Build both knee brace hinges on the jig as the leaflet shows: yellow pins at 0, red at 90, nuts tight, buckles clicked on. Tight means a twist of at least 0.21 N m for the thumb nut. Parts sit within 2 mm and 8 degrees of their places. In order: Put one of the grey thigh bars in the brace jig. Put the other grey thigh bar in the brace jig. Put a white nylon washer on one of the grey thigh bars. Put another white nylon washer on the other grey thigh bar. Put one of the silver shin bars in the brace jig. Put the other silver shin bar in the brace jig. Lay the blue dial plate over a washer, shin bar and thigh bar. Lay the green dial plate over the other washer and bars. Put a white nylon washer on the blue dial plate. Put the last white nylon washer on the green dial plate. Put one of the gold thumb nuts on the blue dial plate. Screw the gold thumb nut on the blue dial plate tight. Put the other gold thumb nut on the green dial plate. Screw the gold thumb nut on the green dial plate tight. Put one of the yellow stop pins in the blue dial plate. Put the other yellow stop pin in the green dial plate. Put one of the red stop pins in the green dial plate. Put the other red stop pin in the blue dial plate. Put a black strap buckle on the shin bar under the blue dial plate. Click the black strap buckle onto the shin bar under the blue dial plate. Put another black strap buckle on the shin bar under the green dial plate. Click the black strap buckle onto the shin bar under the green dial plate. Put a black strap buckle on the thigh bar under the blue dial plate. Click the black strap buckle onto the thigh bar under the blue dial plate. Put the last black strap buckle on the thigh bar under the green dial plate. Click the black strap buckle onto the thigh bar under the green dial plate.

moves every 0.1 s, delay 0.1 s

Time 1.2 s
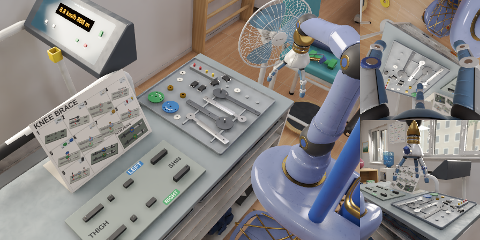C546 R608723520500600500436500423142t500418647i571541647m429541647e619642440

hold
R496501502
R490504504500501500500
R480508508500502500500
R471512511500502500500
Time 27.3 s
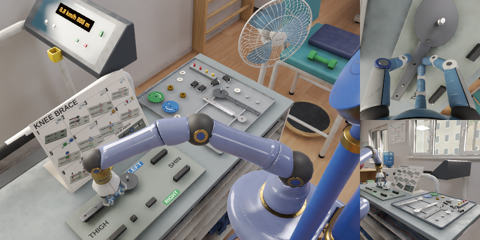C546 R440775418507599514573504432019t500472647i513507643m493508644e514691423

R500503500
R500503501
R500502500
R500502500
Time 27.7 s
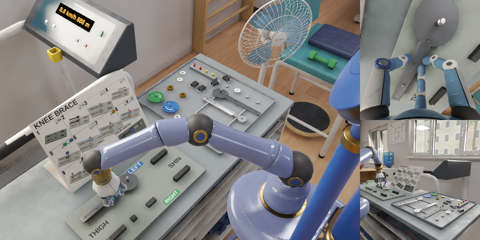C546 R440776418507599514573504432020t500472647i513507643m493508644e514691423

R499502500
R500499500
hold
hold
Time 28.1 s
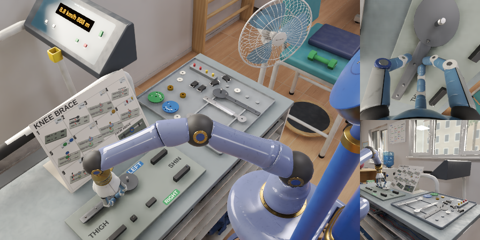C546 R440776418507599514573504432020t500472647i513507643m493508644e513692423

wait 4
R500501500
hold
R500502500
R500503500
hold
hold
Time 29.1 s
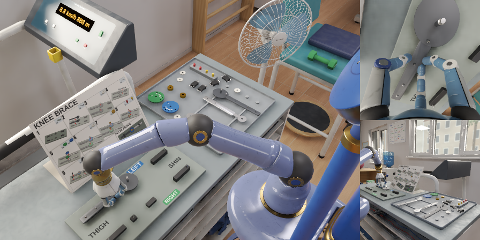C546 R440776418507599514573505432019t500472647i513507643m493508644e513692423

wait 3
R500502500t500516494i499495499m500489497
R500501500t500505499i500498500m500497500
Rt500499500i501500500m499500500
Rt500499500i502500500m498500500
Rt500498499i502500500m497500500
Rt500498499i503501500m496501500
Rt500495499i509504501m490504501
Rt500490500i517509503m476510502
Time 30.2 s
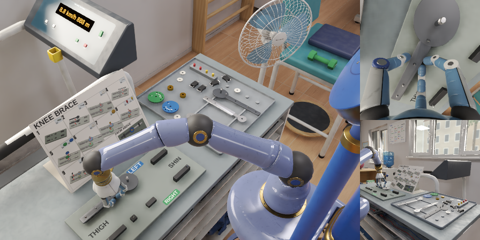C546 R440777418507599514573504432025t500469647i515509643m492510644e513692423

Rt500493500i516509503m478508502
Rt500498500i509506502m486505501
R500499500t500502500m493502501
R500498500t500503500m495502501
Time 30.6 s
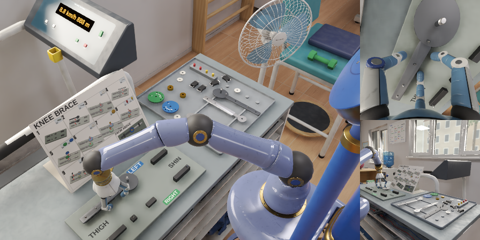C546 R440777418507599514573504432056t500461646i530517646m472517646e513692423

R500496500
R501492500
R502489501499501501500m501500500
R506487503498502501500i501500500m501499500
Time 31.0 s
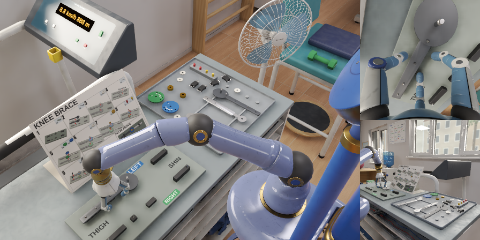C546 R440775418507599514573504432057t500463646i531518646m467519647e514691423

R510485506497503502500
R514484509495504503500
R517484510494505503500
R518485510494505503500
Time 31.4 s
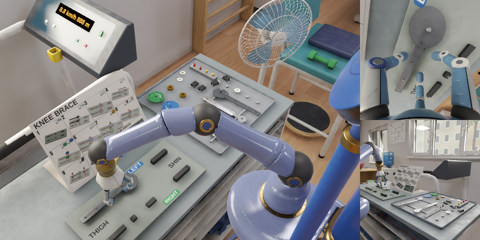C546 R444769420504599509570503429057t500464646i531518646m468518647e519682428

R516486508494504502500
R513489506495503501500
R509493505497503501500
R504496502
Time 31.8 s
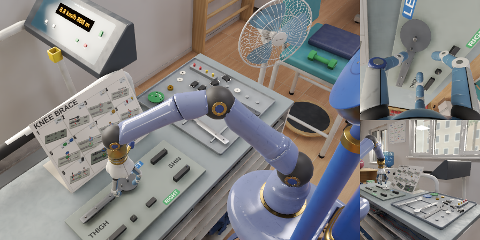C546 R451763424501600501565500424057t500464646i531518646m468518646e527673434

hold
R500500500
hold
R501500501
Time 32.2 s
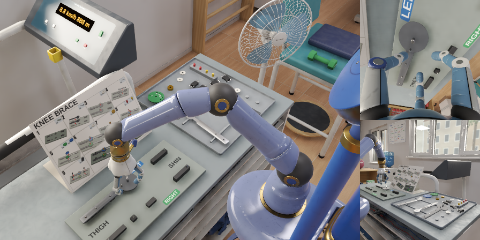C546 R452762424500600500564500423057t500464646i531518646m468518646e529672435

R505499506500502500500
R510499513500504500500
R517499521500506500500
R523499527500508500500
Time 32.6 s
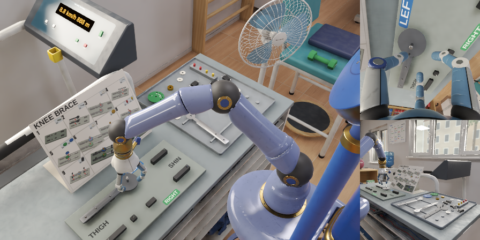C546 R455762428500600500561500421057t500464646i531518646m468518646e530670436

R528499531500510500500
R530499533500511500500
R529499534500511499500
R528499535500510499500
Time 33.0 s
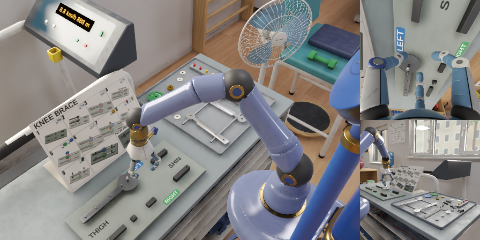C546 R467762442499600500548500412057t500464646i531518646m468518646e540663441

R529500534500510499500
R530500533500511500500
R530500534500511500500
R530500535500511499500
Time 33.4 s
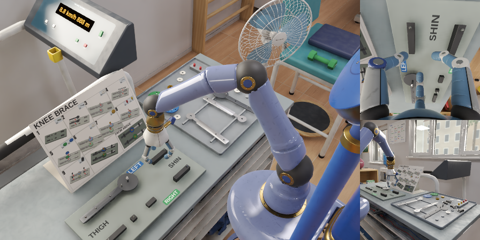C546 R479762457499600500533500406057t500464646i531518646m468518646e549659444

R529499535500510499500
R529499534500510499500m501500500
R529499534500511500500t500504499i495497499m505497499
R528500534500511500500t500500501i500501500m501500500
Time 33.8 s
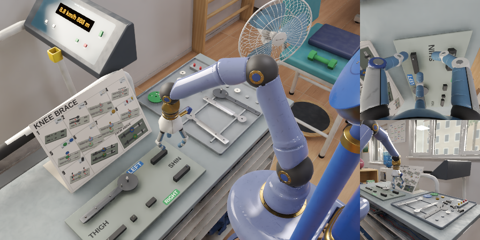C546 R492761473500600500518500402056t500464646i531518646m469518646e556656447

R529499535500511499500t500500501i500500501
R529498535500511499500i502501501
R529497534500511500500
R529497533500510500500
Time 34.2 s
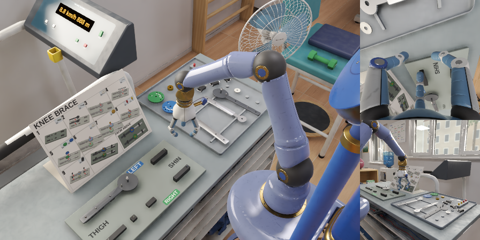C546 R504761488500600499501499400055t500464647i531518647m470518646e563655451

R528499534501510499500t500500499
R528500535501511499500
R530500535500511500500
R531500535500511500500
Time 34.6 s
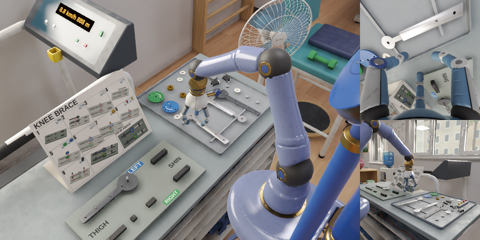C546 R517760503500600499485499401055t500464646i531518647m470518646e567655455

R530500535500511500500
R528501534501510500500
R529501534501510499500
R529501535500511499500
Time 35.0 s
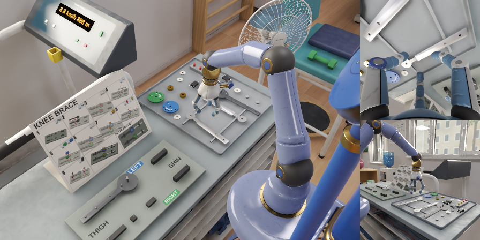C546 R530761519500600499469499405055t500464646i531518647m470518646e572657460

R529500535500511500500
R529499533501510500500i499500499
R528500532501510500500i499500500
R527502531501510500500
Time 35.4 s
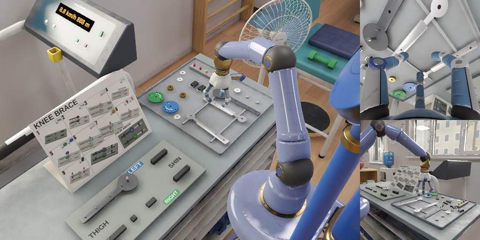C546 R543761534500600499455499411055t500464646i530518646m470518646e575662467

R525506528501508500500
R522509523500507500500
R519512519500506500500
R517514517501505499500i501500500
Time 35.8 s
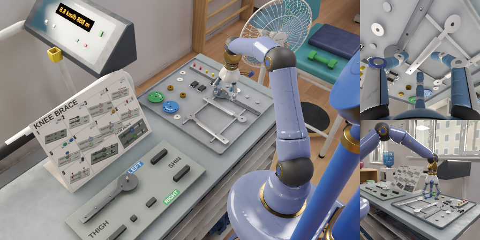C546 R553764546500600499444499417054t500464646i530518647m470518646e578668474

R516513515501505499500
R515511514501504500500
R512509511501503500500
R507506507500502500500
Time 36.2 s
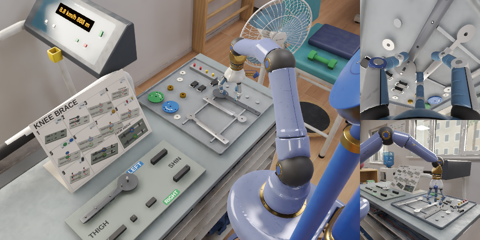C546 R560769552500600499439500421055t500464646i531518647m470518646e580673480

R503503504
hold
hold
hold
R500501500
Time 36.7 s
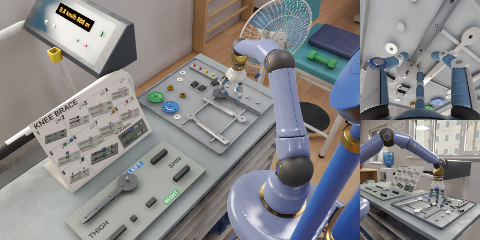C546 R561770554500600499438499422055t500464646i531518647m470518646e581675481

R500503500
R500505499
R500506499
R500506499501501500500
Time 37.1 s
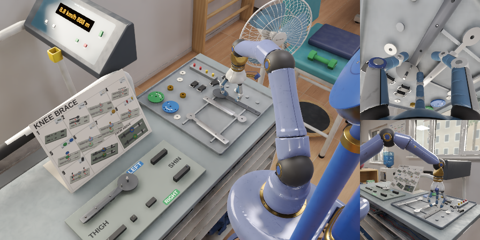C546 R561772554500600499438500422055t500464646i531518647m470518646e581675482

R500505499
R500504499
R501505500
R501506500
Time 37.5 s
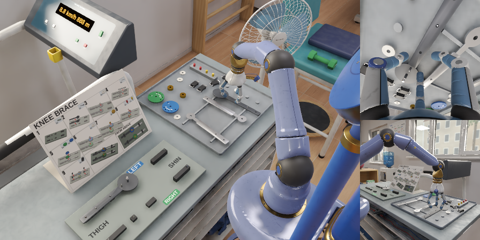C546 R561774553500600500437500422055t500464646i531518647m470518646e580676482

R500506499
R500505499
R500505500
R500506500
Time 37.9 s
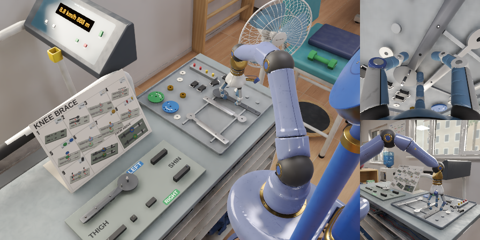C546 R561777553500600500437500422055t500464646i531518647m470518646e580677482

R499506500
R499504500
R500503500
R500503500
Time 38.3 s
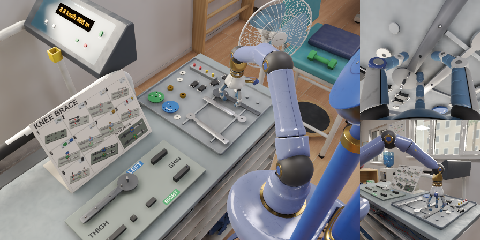C546 R561779553500600500437500422055t500464646i531518647m470518646e580678483

R500502500e497500500
R500502500
R500502500
R500502500
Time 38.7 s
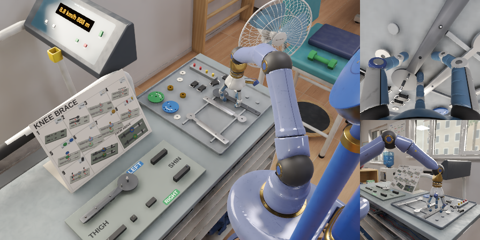C546 R561780553500600500437500422055t500464646i531518647m470518646e579678483

R500500500
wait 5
Rt500502500i497498500m502498500
Rt500504500i496498500m504497500
Ri496498500
Rt500504500i496498500m504498500
Rt500504500i496498500m504498500
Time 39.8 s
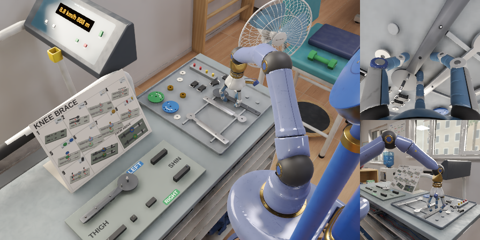C546 R561780553500600500437500422048t500468646i528516647m473516646e579678484

Rt500504500i496498500m504498500
Rt500504500i496497500m504498500
Rt500504500i496497500m504497500
Rt500504500i496497500m504497500
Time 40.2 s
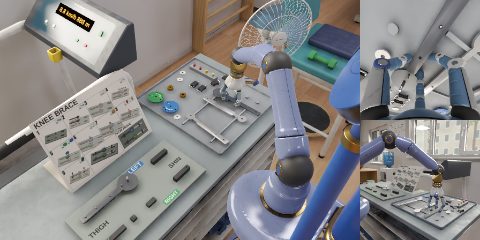C546 R561780553500600500437500422039t500472646i524514647m477514646e579678484

Rt500499500i496497500m504497500
Ri495497500m505497500
Ri495497500m505497500
Ri495497500m505497500
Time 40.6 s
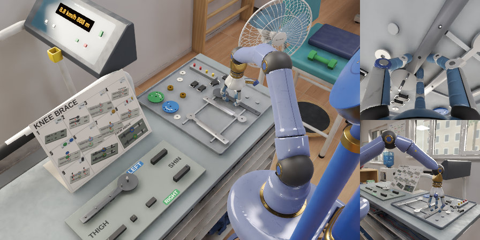C546 R561780553500600500437500422034t500472647i520512647m480512647e579678483

Ri495497499m501499499
R500501500i494496499
Rt500501500i494496499
hold
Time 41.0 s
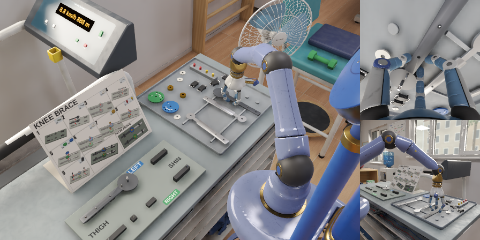C546 R561780553500600500437500422029t500471647i516510647m483510646e579678483

Ri498498499m500499500
Rt500507498i493495496m507496497
Rt500512496i487491492m513492494
Rt500515495i484489490m515491492
Rt500514495i488489492m510492494
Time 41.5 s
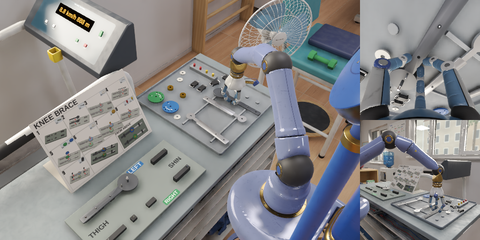C546 R561780553500600500437500422020t500472647i509509645m489508644e579678483

Rt500515494i493490495m506492496
Rt500511496i495493496m504495497
R500499500t500506498i501496499m498498500
R500497500
R500496500
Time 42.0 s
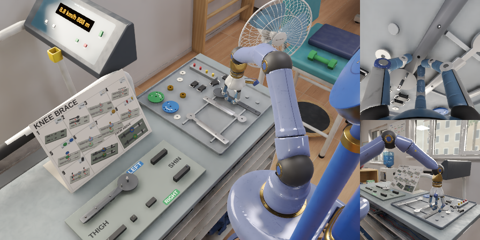C546 R561780553500600500437500422017t500473646i506508644m491508643e579678483

R500496500m500498500
R500495500t500503499i498496499m502498499
R500494500t500504499i497496499m503498499
Rt500504499i495497498m504497498
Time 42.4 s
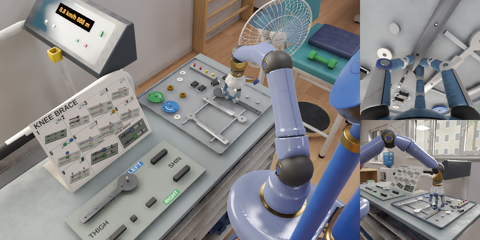C546 R561778553500600500437500422010t500478644i506504643m491505643e580677483

Rt500504499i495497498m505497498
Rt500505499i494497497m506497498
Rt500505499i493497497m507497497
Rt500505499i491497496m508496496
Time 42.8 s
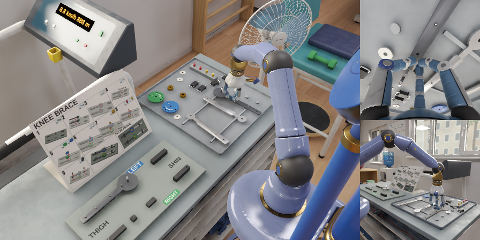C546 R561777553500600500437500422003t500484643i505501642m493503643e580677483

Rt500505498i490496495m510496495
Rt500505498i489496494m511496494
Rt500496504i502504504m498504504
Rt500497504i501503504m499504504
Rt500499503i500502503m500503503
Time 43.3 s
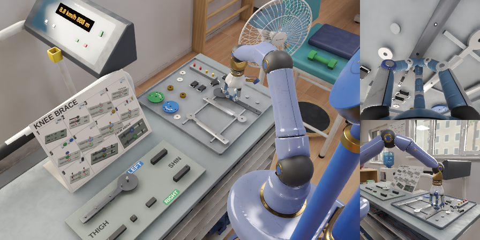C546 R561778553500600500437500422001t500486643i504500644m492502644e580677483

Rt500503501i498500501m503499501
Rt500505500m504498500
Rt500505500m505497500
R500499500i503503499m500500499
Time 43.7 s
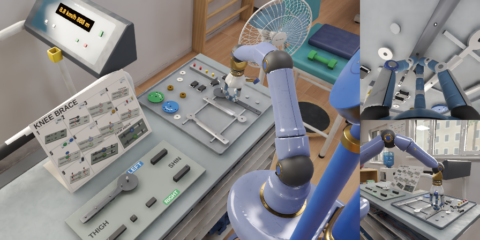C546 R561777553500600500437500422003t500487647i505502647m492504648e580677483

R500497500
R500494501t500498500i505504500m497502499
R500491501t500493500i507505500m493504500
R500489500t500497500i504502500m496502500
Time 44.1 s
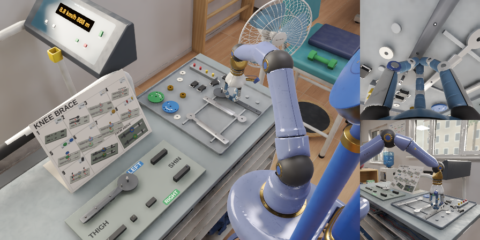C546 R561776553500600500437500422004t500489647i508505646m492505647e580676482

R501487499t500493500i506504500m493504500
R501487499t500497500i503502500m497502500
R500488500t500492500i507504500m493504500
R500490501t500497500i503502500m497502500
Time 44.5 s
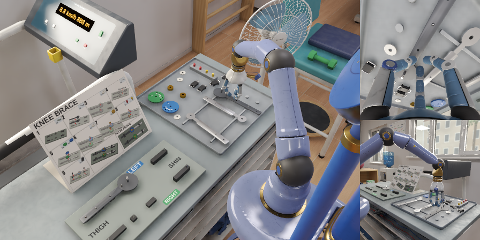C546 R561771553500600500437500422019t500482647i515509646m485508647e580674481

R500492501t500493500i507504500m493504500
R500494501t500490500i510505500m490506500
Rt500488500i511506500m489506500
Rt500492500
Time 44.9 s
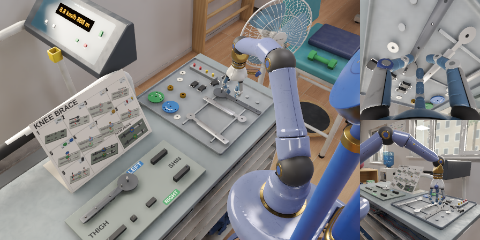C546 R561767554500600500437500422035t500474647i522513646m478512647e580673480

hold
Rm499501500
Rt500498500i502501500m499501500
Rt500489503i509506503m491506503
Rt500476504i524514504m476514504
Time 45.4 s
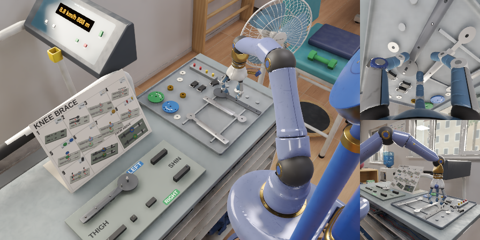C546 R561767554500600500437500422052t500466647i530517647m471517647e580673480

Rt500462501i532519501m465520500
Rt500466498i532518497m468518497
Rm480512496
Rt500488497
